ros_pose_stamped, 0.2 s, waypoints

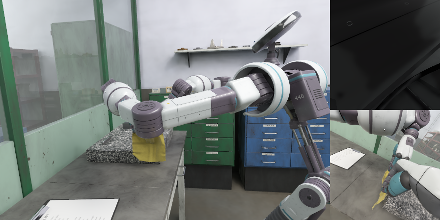R 471 446 1067, -11 18 -98, 64 77 7, 0, tips 22 53 152, 24 72 155, 9 56 79. L 548 539 1068, -7 4 -100, 47 88 0, 0, tips 21 -51 154, 24 -70 155, 9 -56 79. Camera -533 1104 1401, 80 -56 -19, -58 -81 -4
right_pose: {position: {x: 0.4710, y: 0.4460, z: 1.0670}, orientation: {x: -0.334, y: -0.937, z: -0.067, w: 0.080}}
right_gripper: {position: 0.0000}
right_thumb: {thumb_x: 0.0221, thumb_y: 0.0532, thumb_z: 0.1525}
right_index: {index_x: 0.0242, index_y: 0.0717, index_z: 0.1547}
right_middle: {middle_x: 0.0089, middle_y: 0.0556, middle_z: 0.0790}
left_pose: {position: {x: 0.5483, y: 0.5392, z: 1.0681}, orientation: {x: -0.244, y: -0.969, z: -0.009, w: 0.038}}
left_gripper: {position: 0.0000}
left_thumb: {thumb_x: 0.0213, thumb_y: -0.0508, thumb_z: 0.1535}
left_index: {index_x: 0.0243, index_y: -0.0698, index_z: 0.1552}
left_middle: {middle_x: 0.0089, middle_y: -0.0557, middle_z: 0.0789}

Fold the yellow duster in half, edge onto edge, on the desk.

right_pose: {position: {x: 0.4710, y: 0.4461, z: 1.0666}, orientation: {x: -0.334, y: -0.937, z: -0.067, w: 0.080}}
right_gripper: {position: 0.0002}
right_thumb: {thumb_x: 0.0230, thumb_y: 0.0636, thumb_z: 0.1488}
right_index: {index_x: 0.0261, index_y: 0.0599, index_z: 0.1512}
right_middle: {middle_x: 0.0089, middle_y: 0.0553, middle_z: 0.0792}
left_pose: {position: {x: 0.5484, y: 0.5392, z: 1.0680}, orientation: {x: -0.244, y: -0.969, z: -0.009, w: 0.038}}
left_thumb: {thumb_x: 0.0228, thumb_y: -0.0637, thumb_z: 0.1492}
left_index: {index_x: 0.0261, index_y: -0.0572, index_z: 0.1504}
left_middle: {middle_x: 0.0089, middle_y: -0.0557, middle_z: 0.0788}
